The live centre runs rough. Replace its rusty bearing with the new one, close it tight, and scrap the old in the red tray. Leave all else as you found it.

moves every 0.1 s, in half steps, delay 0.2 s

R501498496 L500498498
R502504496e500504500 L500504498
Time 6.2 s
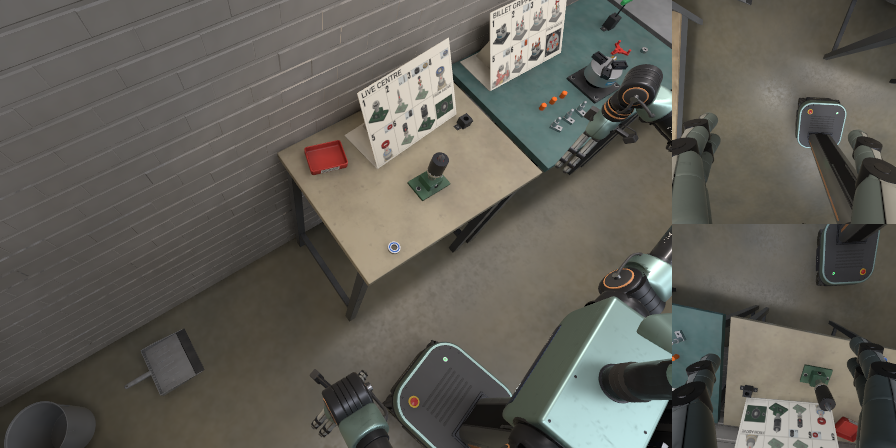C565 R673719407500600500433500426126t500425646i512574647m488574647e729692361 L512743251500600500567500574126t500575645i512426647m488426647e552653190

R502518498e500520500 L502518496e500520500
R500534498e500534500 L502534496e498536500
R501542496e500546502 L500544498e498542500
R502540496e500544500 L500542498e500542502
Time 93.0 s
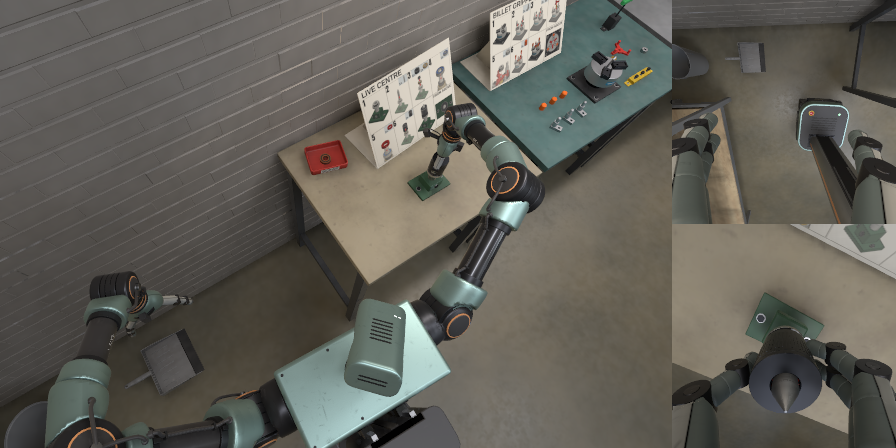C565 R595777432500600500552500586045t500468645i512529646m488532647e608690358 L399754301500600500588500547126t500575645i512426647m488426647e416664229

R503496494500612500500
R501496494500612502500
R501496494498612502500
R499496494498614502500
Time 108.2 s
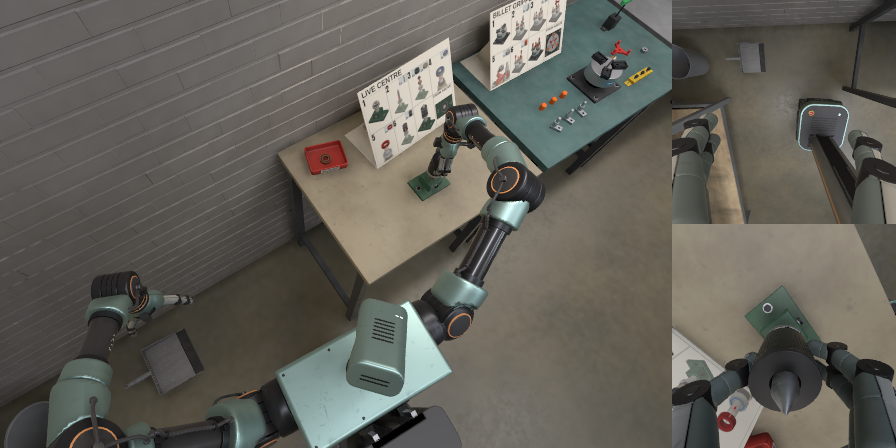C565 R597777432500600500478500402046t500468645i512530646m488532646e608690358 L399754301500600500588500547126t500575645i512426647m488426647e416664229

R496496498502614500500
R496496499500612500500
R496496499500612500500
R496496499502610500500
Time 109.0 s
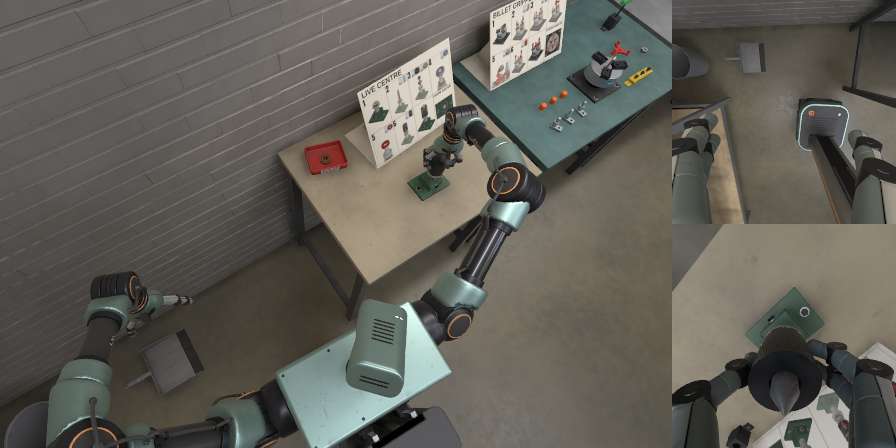C565 R596778432500600500405500532046t500468645i512530646m488531646e608690358 L399754301500600500588500547126t500575645i512426647m488426647e416664230

R500498502502604500500t500527491i500479494m500478494
R500496502502568500500t500510498i500493499m500492499
R500496500500532500500t500499500i500501500m500501500
Rt500498500i500502500m500502500
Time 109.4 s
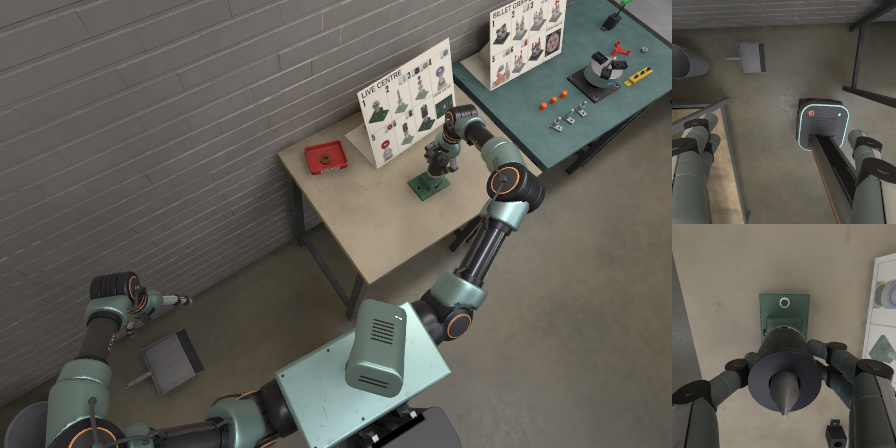C565 R596778432499600500445500584046t500468645i512530646m488531646e608690358 L399754301500600500588500547126t500575645i512426647m488426647e416664230

Rt500498500i500504500m500503500
Rt500498500i500504500m500504500
R500498498t500498500
R500498498502494500500
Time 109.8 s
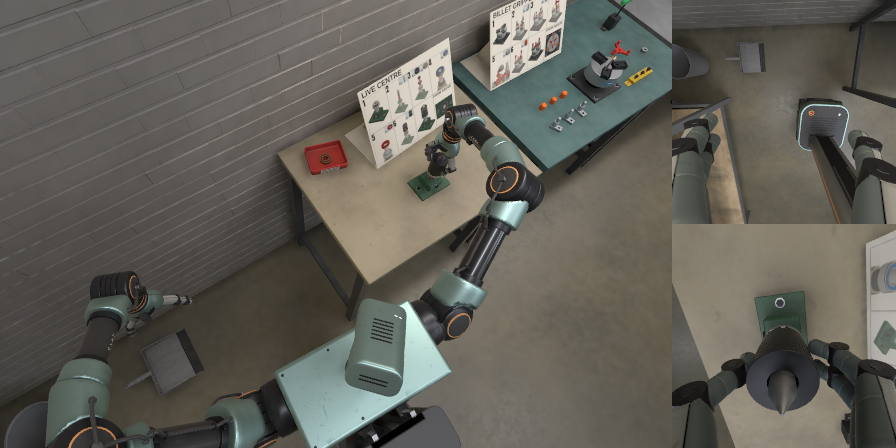C565 R596777432500600500452500588053t500463645i512533646m488534646e608690358 L399754301500600500588500547126t500575645i512426647m488426647e416664229

R500498498502458500500
R501498496500420500500i500501500
R501498496500404498500
R500498498500402498500i500502500m500501500
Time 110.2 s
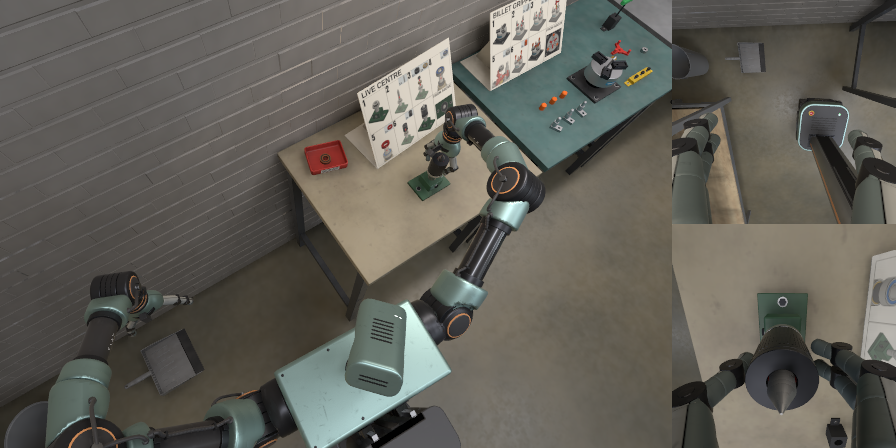C565 R596778432499600500427499569057t500462645i512535646m488536646e608690358 L399754301500600500588500547126t500575645i512426647m488426647e416664229

R500498498500400500500
R500498498500398500500
R501498496500400500500t500499500
R501496496500402500500
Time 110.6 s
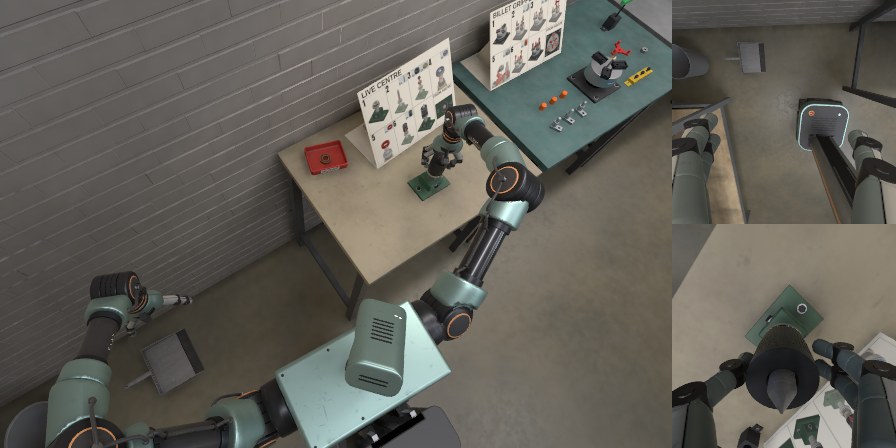C565 R596778432500600500400500501058t500462645i512537646m488537646e608690358 L399754301500600500588500547126t500575645i512426647m488426647e416664229

R501496496500402500500
R500498498500398500500
R500498498502400500500
R500498498502398500500
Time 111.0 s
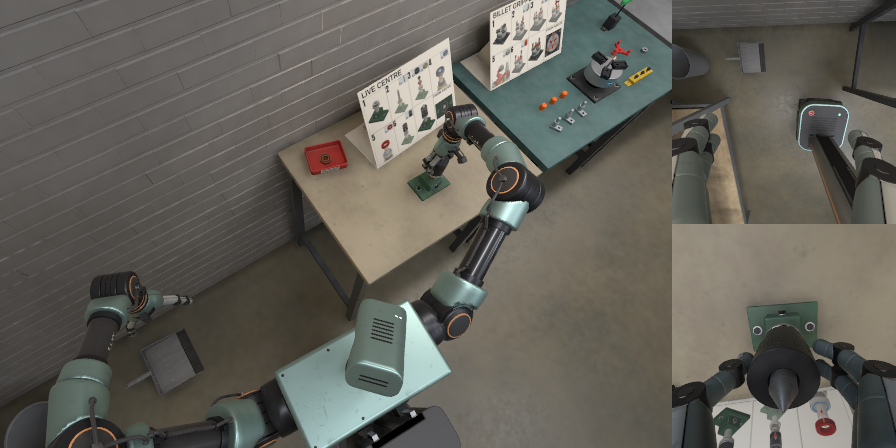C565 R596778432500600500426500433058t500461645i512537646m488537646e608690358 L399754301500600500588500547126t500575645i512426647m488426647e416664229

R501498496500402500500
R501498496500402498500
R498496498500402500500
R498496498500398500500
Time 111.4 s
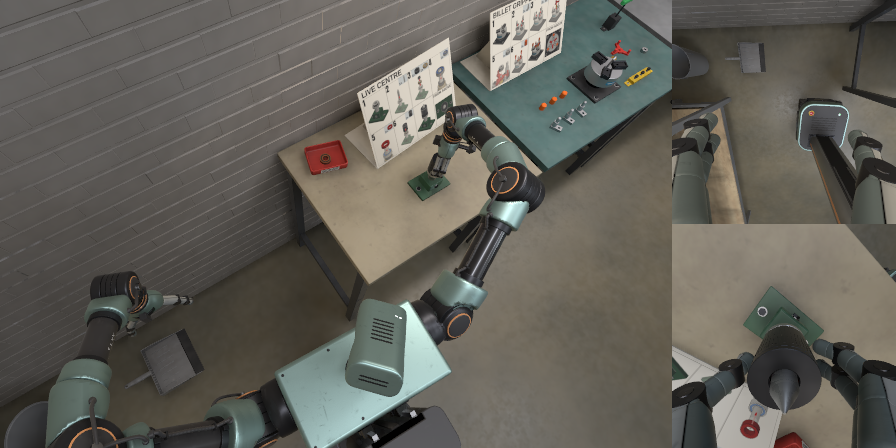C565 R596778432500600500492500400058t500461645i512537646m488537646e608690358 L399754301500600500588500547126t500575645i512426647m488426647e416664229

R500498498502398500500
R500498498502402500500
R501498496500400500500
R501498496500406500500t500504500i500496500m500496500
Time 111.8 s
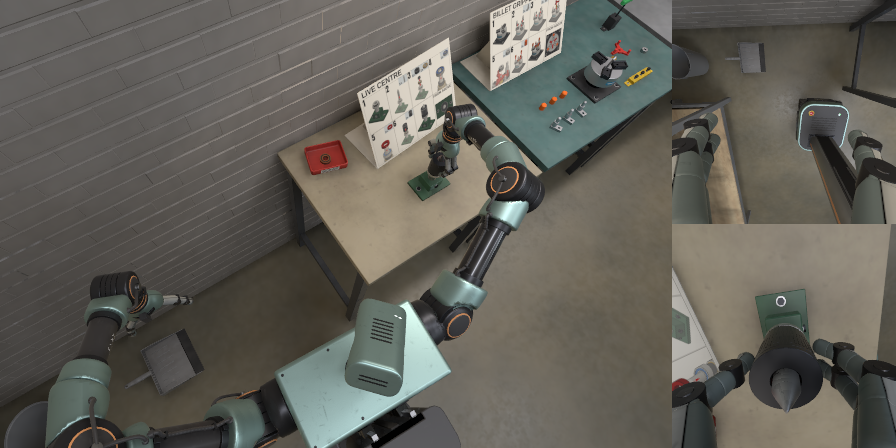C565 R596778432500600500563501422058t500461645i512537646m488537646e608690358 L399754301500600500588500547126t500575645i512426647m488426647e416664229

R500498498500436500500t500512500i500488500m500488500
R500498498500474500500
R500496498500492500500t500502500i500499500m500499500
Rt500514496i500490497m500490497
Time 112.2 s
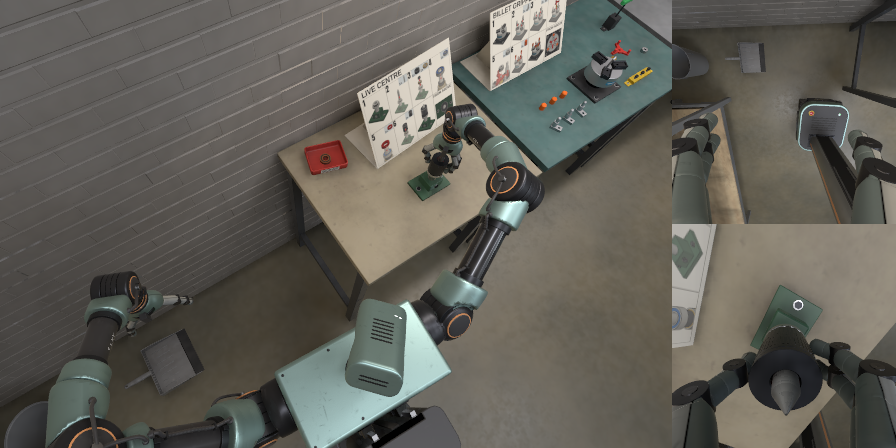C565 R596778432500600500591500459048t500467646i512532647m488532647e608690359 L399754301500600500588500547126t500575645i512426647m488426647e416664229

R500498498t500528490i500479494m500480494
Rt500534486i500474492m500474492
R500496498502508500500
R501496496502546500500t500534486i500471491m500472491
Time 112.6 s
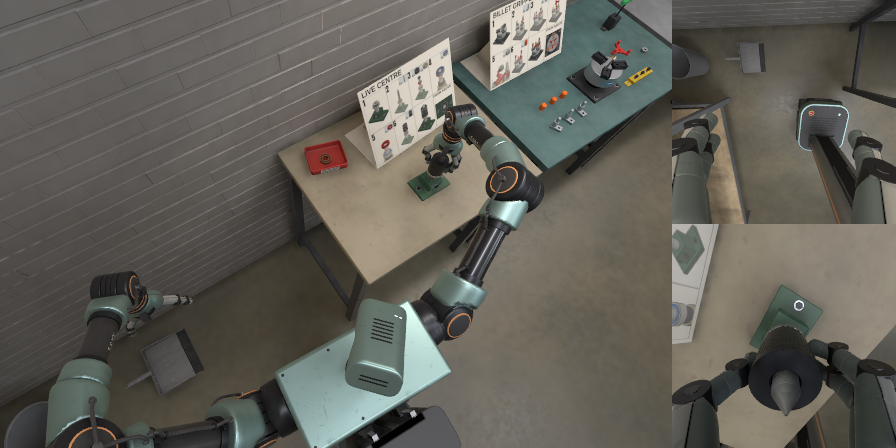C565 R596778432500600500592500460046t500469645i512531646m488531646e608690359 L399754301500600500588500547126t500575645i512426647m488426647e416664229

R501496496500586500500m500471491
R501496496500606500500
R501496496500610500500
R501496496500610500500
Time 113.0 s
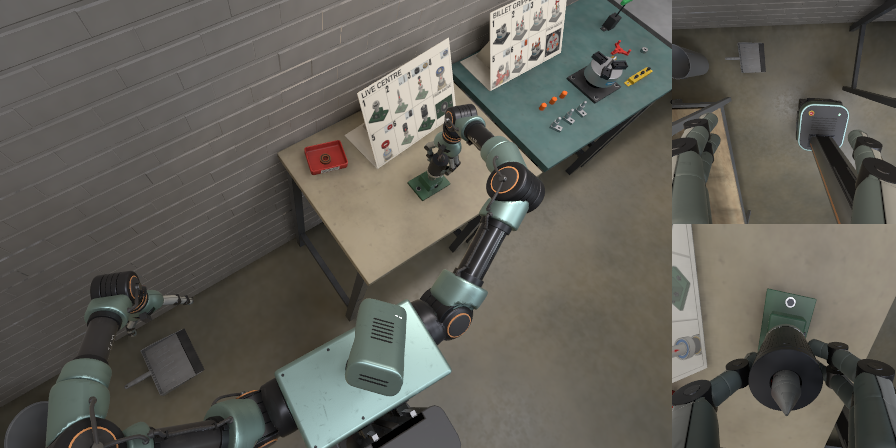C565 R596778432500600500559500419045t500469645i512531646m488531646e608690358 L399754301500600500588500547126t500575645i512426647m488426647e416664229

R499496496500608500500
R499496496500610500500
R499496496502612500500
R499496496502610500500
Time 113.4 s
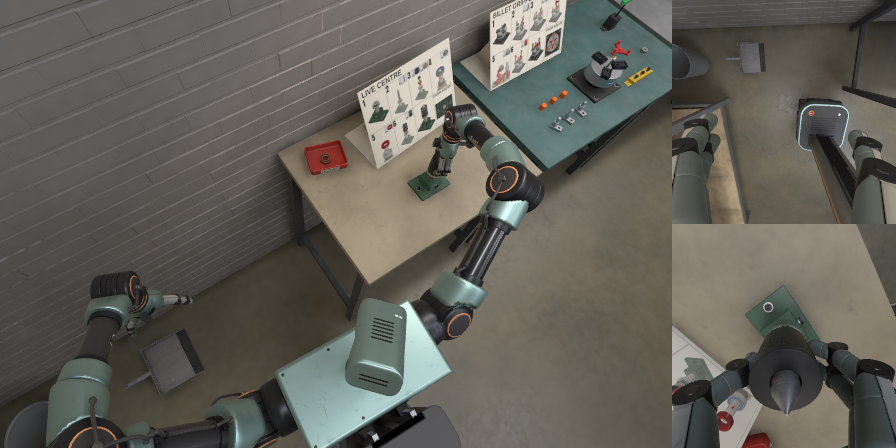C565 R596778432500600500490500400045t500469645i512531646m488531646e608690359 L399754301500600500588500547126t500575645i512426647m488426647e416664229

R499496496500612500500
R496496498500610502500
R496496498500608500500
R496496498500610500500
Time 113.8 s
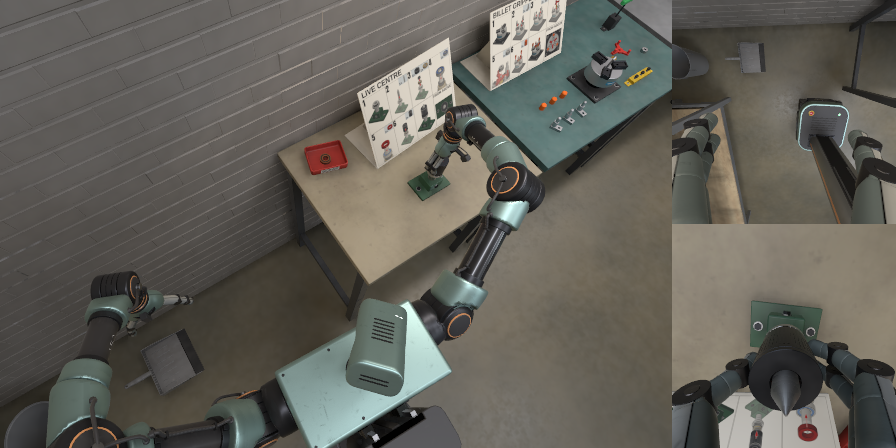C565 R596778432500600500414500448045t500469645i512531646m488531646e608690358 L399754301500600500588500547126t500575645i512426647m488426647e416664229

R496496498500612500500
R496496498502610500500
R498496498502606500500
R498496500500588500500
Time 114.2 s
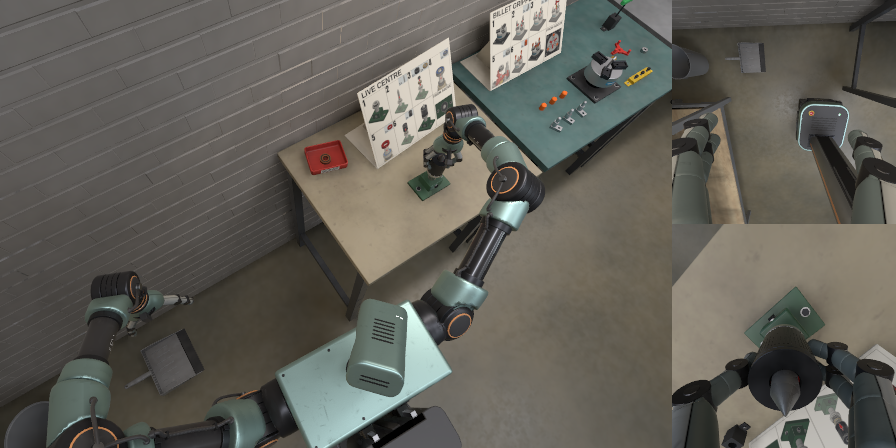C565 R596778432500600500404500527045t500468645i512530646m488531646e608690358 L399754301500600500588500547126t500575645i512426647m488426647e416664230

R498496500500564500500
R498496502500536500500
R501496504502516500500t500535486i500476492
hold
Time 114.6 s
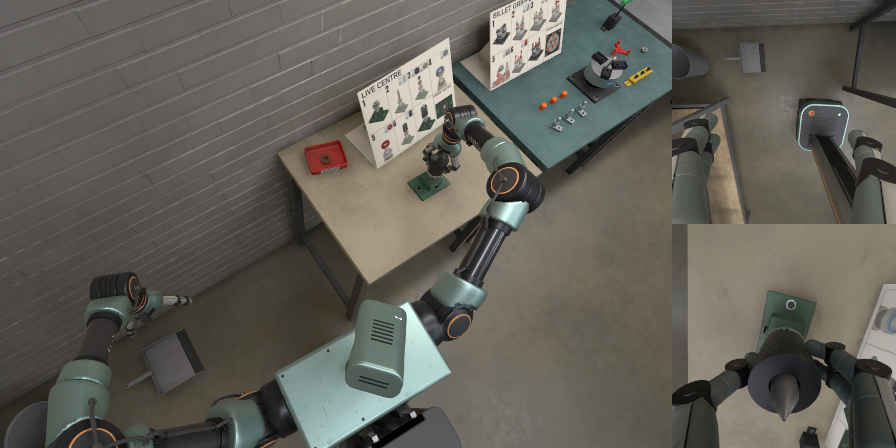C565 R595778431500600499426500568045t500468645i512528646m488531646e608690359 L398754300500600500588500547126t500575645i512426647m488426647e416664229

hold
Rt500527491i500482495m500478494
Rt500510498i500494499m500492499
Rt500499500i500501500m500501500
Rt500498500i500502500m500502500
Rt500498500i500503500m500503500
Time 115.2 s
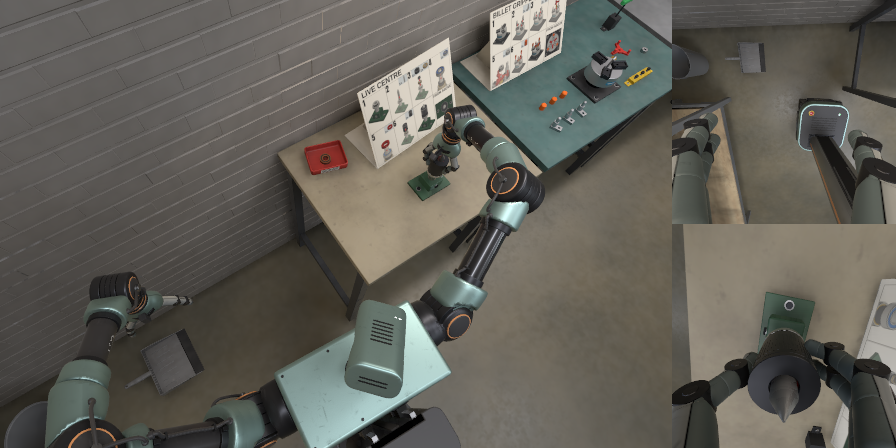C565 R595778431499600500427500568046t500467645i512528646m488532647e608690358 L399754301500600500588500547126t500575645i512426647m488426647e416664230

Rt500499500i500503500m500503500
Rt500499500
hold
R501494496t500497500i500506500m500504500
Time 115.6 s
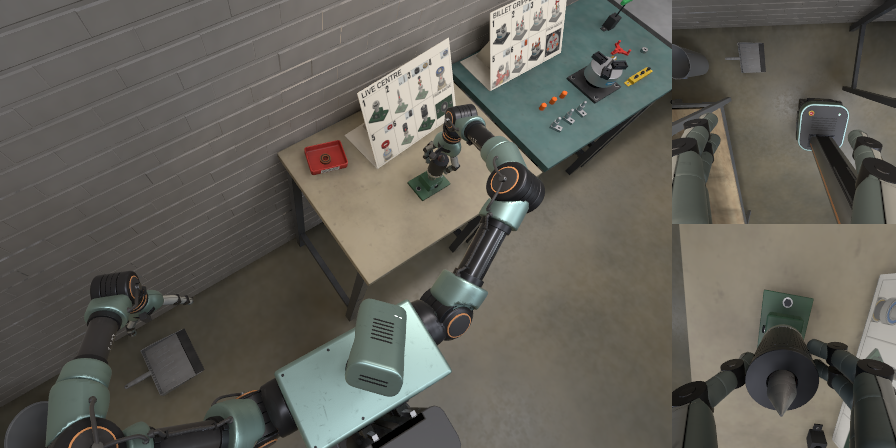C565 R596778432500600500428499570054t500463645i512532646m488535647e608690358 L399754301500600500588500547126t500575645i512426647m488426647e416664230

R501474496t500496500i500506500
R501450496i500506500m500504500
R500422498t500496500i500506500m500505500
R503406492
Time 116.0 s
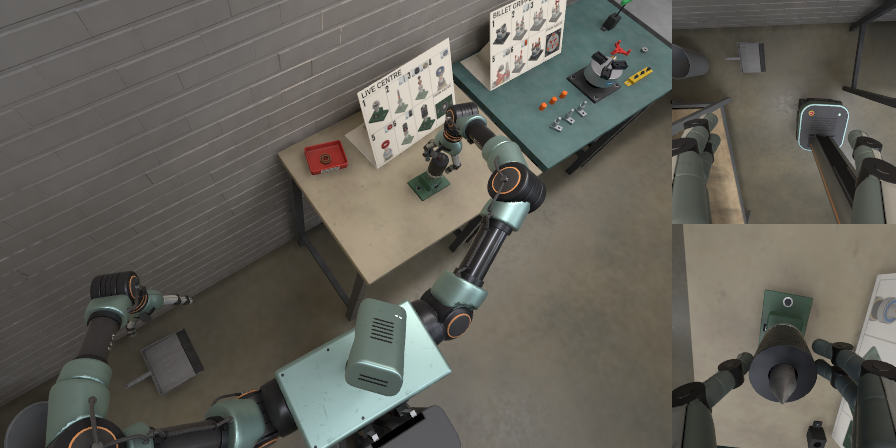C565 R596772432500600500428499570061t500460645i512538646m488538647e609688357 L399754301500600500588500547126t500575645i512426647m488426647e416664229

R519406478t500494500i500507500m500506500
R539416461t500497500i500504500m500504500
R557432447t500494500i500507500m500507500
R566440438t500497500i500504500m500504500
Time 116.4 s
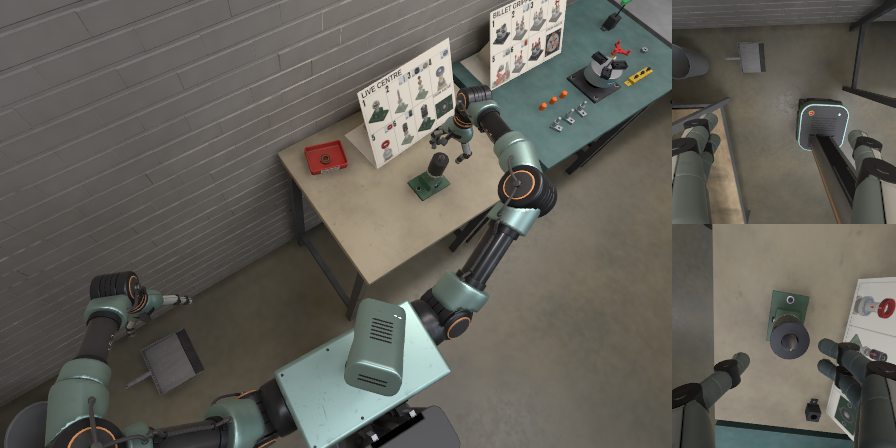C565 R600753428500600501428499570072t500455645i512544647m488544647e614684349 L398754301500600500588500547126t500575645i512426647m488426647e416664229

R569444436t500493500i500507500m500507500
R567444436t500496500i500503500m500503500
R560448441t500493500i500507500m500507500
R551456448t500497500i500503500m500503500
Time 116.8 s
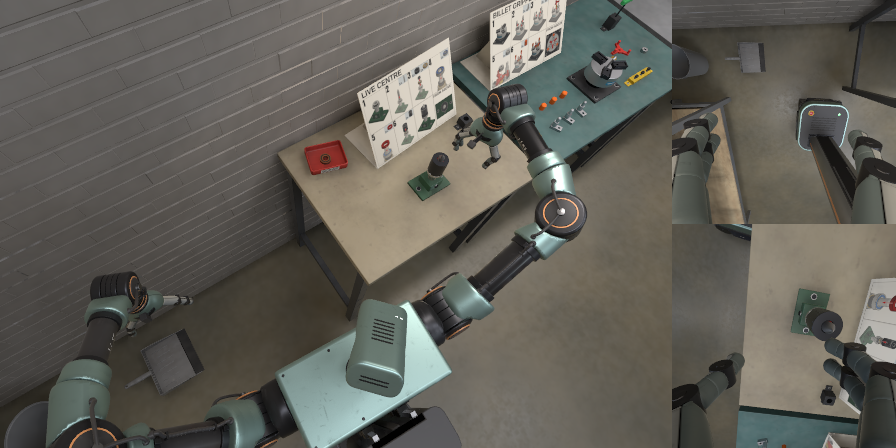C565 R615741415499600501428498570085t500449645i512550647m488550647e632693337 L399754301500600500588500547126t500575645i512426647m488426647e416664229

R537468460t500490500i500510500m500510500
R523478475t500483500i500516500m500516500
R512488485t500483501i500516501m500516501
Ri500513499m500513499
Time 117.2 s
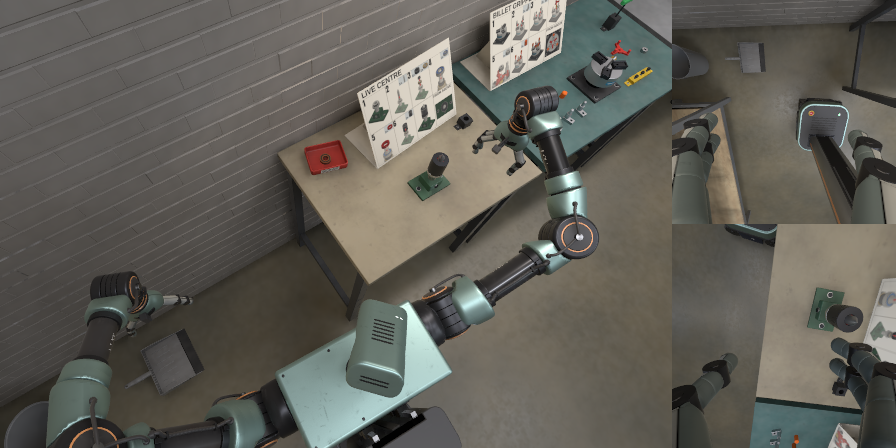C565 R623733407499600501428499570106t500438646i512561647m488561647e638702334 L399754301500600500588500547126t500575645i512426647m488426647e416664230

Rt500494499
Rt500497499
R501498496i500501500m500501500
Rt500499500
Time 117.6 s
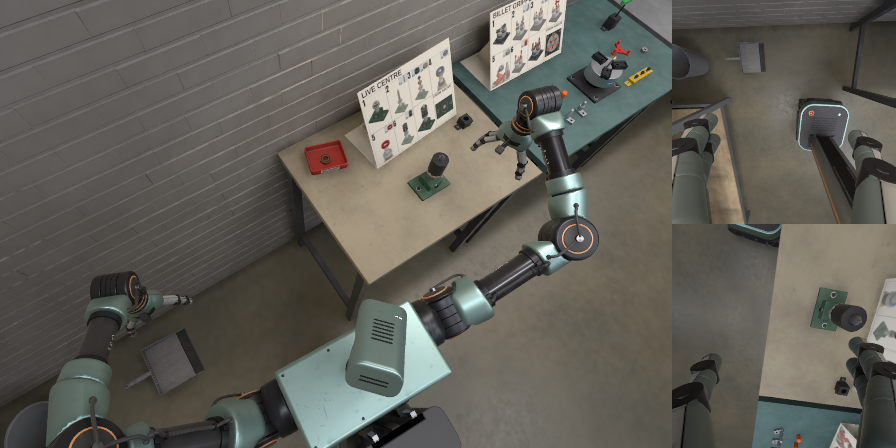C565 R624733407500600500428499570126t500426645i512573646m488573646e638702334 L399754301500600500588500547126t500575645i512426647m488426647e416664230

hold
hold
hold
hold
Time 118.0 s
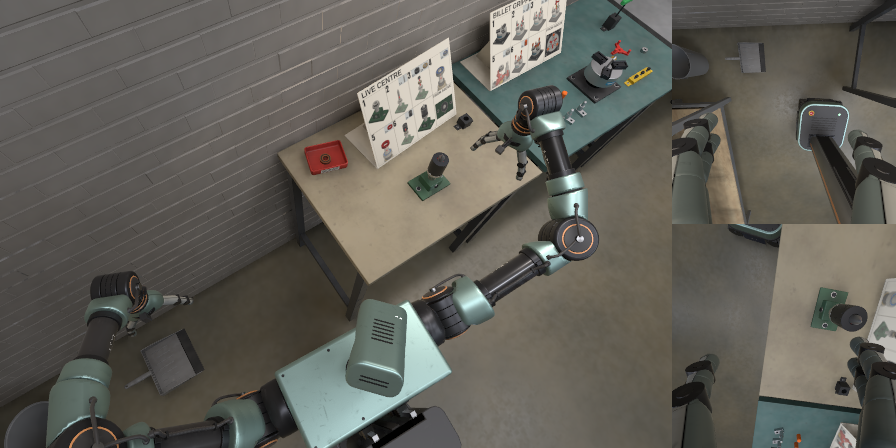C565 R624733407500600500428499570126t500425645i512574646m488574647e638703334 L399754301500600500588500547126t500575645i512426647m488426647e416664230

hold
hold
hold
hold
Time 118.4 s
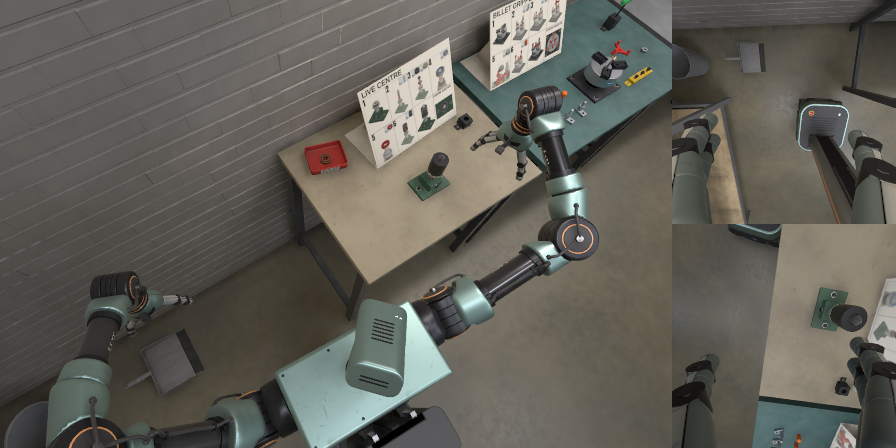C565 R624733407500600500428499570126t500425645i512574647m488574647e638703334 L399754301500600500588500547126t500575645i512426647m488426647e416664230

done
